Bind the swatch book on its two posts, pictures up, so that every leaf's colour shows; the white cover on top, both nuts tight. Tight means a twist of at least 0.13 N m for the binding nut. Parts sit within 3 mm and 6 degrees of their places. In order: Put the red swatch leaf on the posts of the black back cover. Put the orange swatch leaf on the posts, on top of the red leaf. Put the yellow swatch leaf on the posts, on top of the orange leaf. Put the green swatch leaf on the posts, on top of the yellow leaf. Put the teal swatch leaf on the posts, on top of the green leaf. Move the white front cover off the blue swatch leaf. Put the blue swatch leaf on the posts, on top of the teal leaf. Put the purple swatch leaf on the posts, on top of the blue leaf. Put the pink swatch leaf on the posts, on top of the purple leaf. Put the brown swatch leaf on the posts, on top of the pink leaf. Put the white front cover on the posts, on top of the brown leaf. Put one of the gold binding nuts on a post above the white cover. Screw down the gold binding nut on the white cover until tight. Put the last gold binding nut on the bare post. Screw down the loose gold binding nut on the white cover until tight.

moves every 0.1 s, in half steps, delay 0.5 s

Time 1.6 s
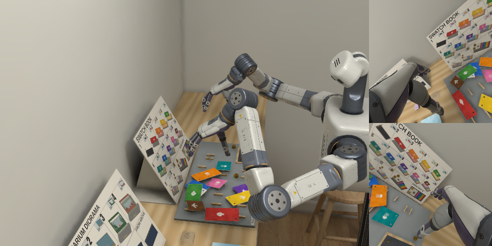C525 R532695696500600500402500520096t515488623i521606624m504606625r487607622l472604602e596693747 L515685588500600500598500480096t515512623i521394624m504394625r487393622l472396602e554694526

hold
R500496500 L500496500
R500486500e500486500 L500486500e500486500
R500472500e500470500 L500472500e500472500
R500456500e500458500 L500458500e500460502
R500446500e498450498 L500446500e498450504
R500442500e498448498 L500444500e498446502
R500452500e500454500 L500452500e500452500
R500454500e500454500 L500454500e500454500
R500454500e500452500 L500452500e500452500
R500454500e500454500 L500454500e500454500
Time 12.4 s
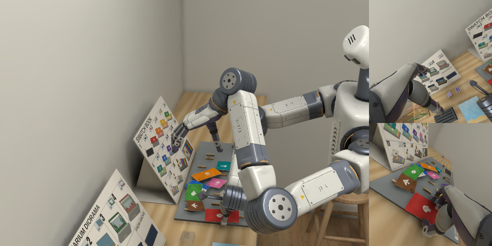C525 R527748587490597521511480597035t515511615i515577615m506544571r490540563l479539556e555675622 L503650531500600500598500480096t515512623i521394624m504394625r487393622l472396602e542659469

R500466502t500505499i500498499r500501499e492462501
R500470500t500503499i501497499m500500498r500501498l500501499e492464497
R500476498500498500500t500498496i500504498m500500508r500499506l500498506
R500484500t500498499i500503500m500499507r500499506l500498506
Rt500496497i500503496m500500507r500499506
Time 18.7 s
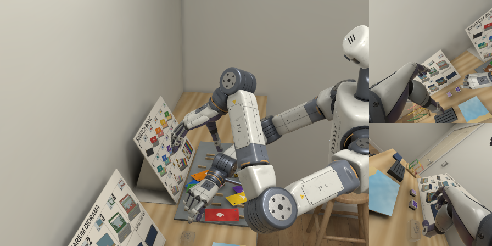C525 R505732553467589468456456422040t515509615i515585616m506543574r490540566l479539560e575702656 L503650531500600500598500480096t515512623i521394624m504394625r487393622l472396602e542659469

R515486560527476486500e496498496
R514482562525474490500e496498496
R515480560521472490500e496498496
R517480558519474490500e496498496
R515480552515474489500e496496496
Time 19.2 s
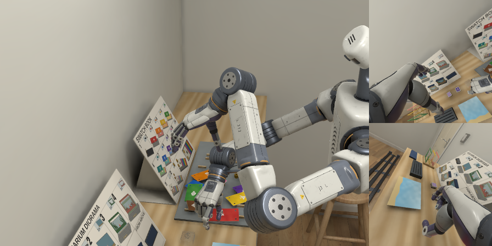C525 R518734560505599485449490414040t515509615i515585616m506543574r490540566l479539560e574703653 L503650531500600500598500480096t515512623i521394624m504394625r487393622l472396602e542659469

R516480546513476491500e496496496
R514480541511478491500e496498496
R515482538509480493500e498500498
R513484533507482493500e498498498
R512486527505484494500e498498498
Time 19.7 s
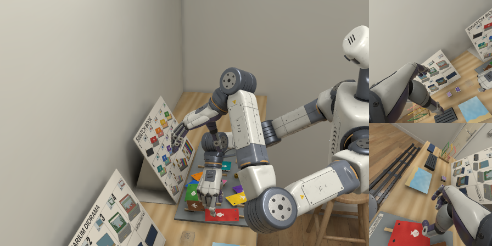C525 R522729575514599505469510405040t515509615i515585616m506543574r490540566l479539560e574703652 L503650531500600500598500480096t515512623i521394624m504394625r487393622l472396602e542659469

R508490521503488494500e498498498
R507492515502492496500e498500498
R503496510
R502498504502498500500
hold
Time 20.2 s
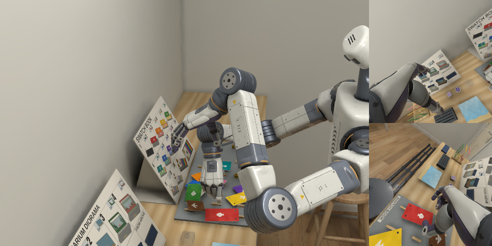C525 R526725585519597515487518403040t515509615i515585616m506543574r490540566l479539560e574702652 L503650531500600500598500480096t515512623i521394624m504394625r487393622l472396602e542659469

hold
hold
R500510498
R500522498e503498510
R502540500e506498517
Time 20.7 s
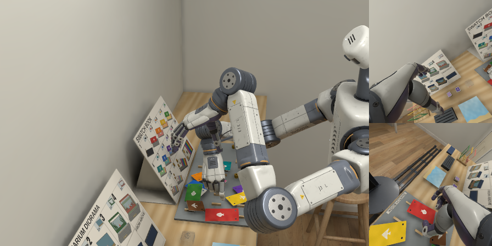C525 R527723588520596518492520402040t515509615i515585616m506543574r490540566l479539560e573702652 L503650531500600500598500480096t515512623i521394624m504394625r487393622l472396602e542659469

R500550502e511506513
R500556500e514514505
R500550500
R500536500
R500526500
R500518500
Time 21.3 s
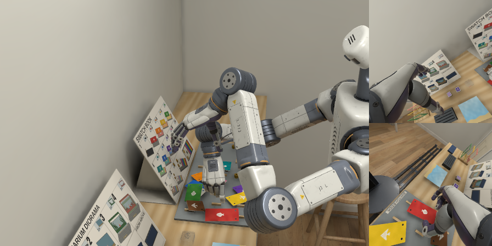C525 R527729588520596518492520402040t515509615i515585616m506543574r490540566l479539560e575702654 L503650531500600500598500480096t515512623i521394624m504394625r487393622l472396602e542659469

R500512500
hold
hold
hold
R500510498500500498500
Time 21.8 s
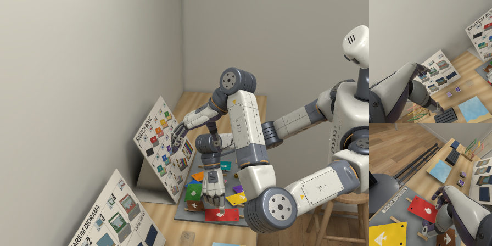C525 R527739588520596518492520402040t515509615i515585616m506543574r490540566l479539560e577705654 L503650531500600500598500480096t515512623i521394624m504394625r487393622l472396602e542659469

R500522496
R501532494
R500534496
R500532500
R500526502498500500500
R500518504
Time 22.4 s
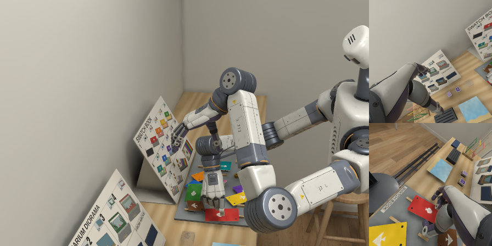C525 R527741588520596518492520402040t515509615i515585616m506543574r490540566l479539560e577706653 L503650531500600500598500480096t515512623i521394624m504394625r487393622l472396602e542659469

R500512504
hold
hold
Ri499500501
Rt500505494i499496495
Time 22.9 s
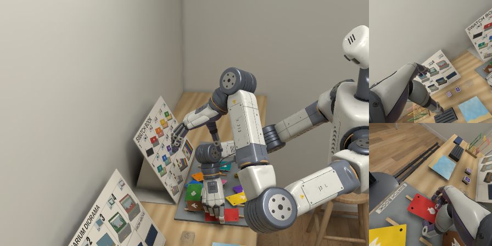C525 R527748587521596517493519402040t515509615i515584616m506543574r490540566l479539560e579708652 L503650531500600500598500480096t515512623i521394624m504394625r487393622l472396602e542659469

Rt500504500i500496500m500500499l500500499
Rt500507499i500492499m500500497r500500497l500500497
Rt500507501i501490500
Rm500500497r500500497
Rm500500497r500500497l501501498
R502500504t500500499i500495499m500500497l501501498
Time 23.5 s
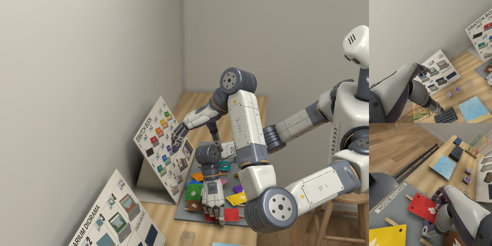C525 R527749587521596516493518402036t515512612i515584614m506543574r490540566l479539560e579709652 L503650531500600500598500480096t515512623i521394624m504394625r487393622l472396602e542659469

R502492504m500500497r500500497l500500498
R500482504i501494499m500500497r500501498l500500498
R500470504
R502466502t500502499i500497499r499502499l500501499
R500468500t500503499i500498499m500501499l500501499
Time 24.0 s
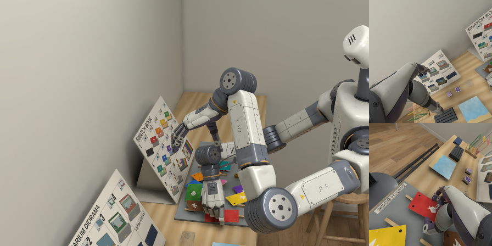C525 R527748587521596517493518402032t515516613i515583614m506544570r490540562l479540556e579708652 L503650531500600500598500480096t515512623i521394624m504394625r487393622l472396602e542659469

R498474500t500497500i499504500m500500508r500499507l500499506
R500482500t500499499i500501499m500500507r500499506l500498505
Rt500497500i500504500m500500507r500499506l500499505
R500496500t500501499i500499499m500500501r500500501l500500501
Rt501504499i501496499m500500497r500500497l501501498
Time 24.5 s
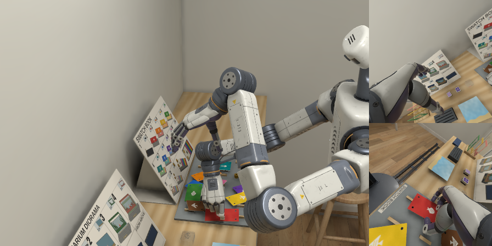C525 R528743588521596517492519402028t515517612i516576613m506544566r490541559l479541554e578707653 L503650531500600500598500480096t515512623i521394624m504394625r487393622l472396602e542659469

Rt501506498i501494498r500500497
Rm500500497r500500497l501501497
R500502500t499495500i499505500m500500503r500500502l500500502
R498510498502502500500t499493502i499507502m500500504r500500502l500499503
R496522496502504500500t499492503i499508504
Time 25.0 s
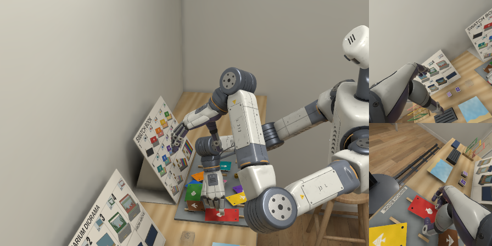C525 R527740588521596517492519402030t515516611i515579612m506544574r490540565l478539559e577706653 L503650531500600500598500480096t515512623i521394624m504394625r487393622l472396602e542659469

R494528495500504500500t500495504i500506505r500500502
R494530499500504500500t500495504
R496528502
R500524502
R502518502
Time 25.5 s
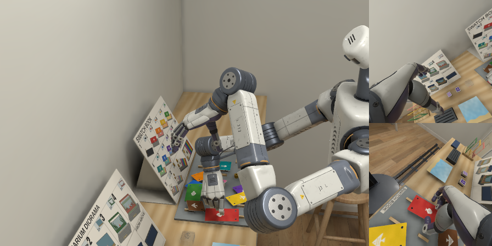C525 R527741587521596518492520402032t515515611i515580612m506544574r490540564l479539559e577706653 L503650531500600500598500480096t515512623i521394624m504394625r487393622l472396602e542659469

R500512502
R500506502
Ri499500500
hold
hold
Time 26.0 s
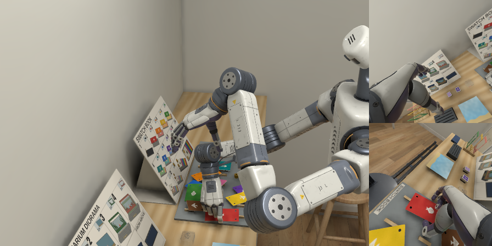C525 R526747587522596517490520403040t515509616i515584616m506544574r490540566l479539560e578708652 L503650531500600500598500480096t515512623i521394624m504394625r487393622l472396602e542659469

R500504498
R499506494
R499506490
R499504490
hold
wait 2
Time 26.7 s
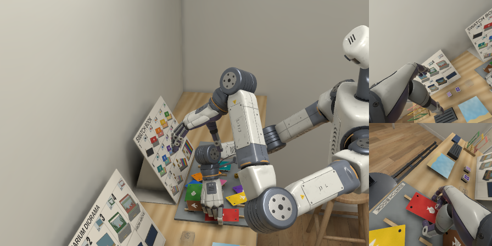C525 R526748587521596517490520402040t515509616i515584616m506544574r490540566l479539560e578708652 L503650531500600500598500480096t515512623i521394624m504394625r487393622l472396602e542659469

Rt501505494i501496495
Rt500504500i501496500m500500499r500500499
Rt500502498i501497495m501500500r499500500
Rt500501500i500499500
Rt500505499i500496499m500500499r500500499l500500499
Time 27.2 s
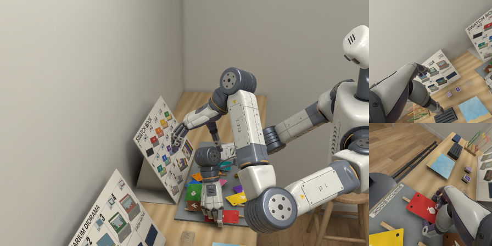C525 R526749586521596517490520403040t515509616i515584616m506544574r490540566l479539560e578709651 L503650531500600500598500480096t515512623i521394624m504394625r487393622l472396602e542659469

Rt500508499i500494500m500500497r500500497l501500497
Rt500504500i500496500
Rt500504499m500500497r500500497
Rt500504499i500496499m500500497r500500497l500500498
Rt500506499m500500497l500500498
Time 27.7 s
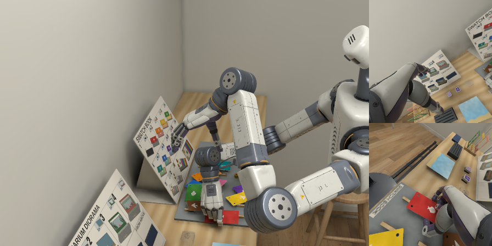C525 R526749586521596517490520403035t515512613i516580613m507544574r490540566l479539559e578709651 L503650531500600500598500480096t515512623i521394624m504394625r487393622l472396602e542659469

Rt500506499i501495499m500500497r500500497l500501498
Rt500507499i501494499m500500497r500501497l501501498
R500494500
R500484500m500500497r500501498l500501498
R498472500
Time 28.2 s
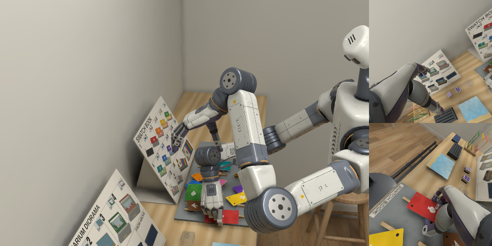C525 R526749586521596517490520402033t515513612i515579613m507544569r490540561l479539555e578708651 L503650531500600500598500480096t515512623i521394624m504394625r487393622l472396602e542659469

R498464500
R500462500i501493498m500501498r500501499l500501498
R500468500
R500478500
R500486498t501506499r500501499
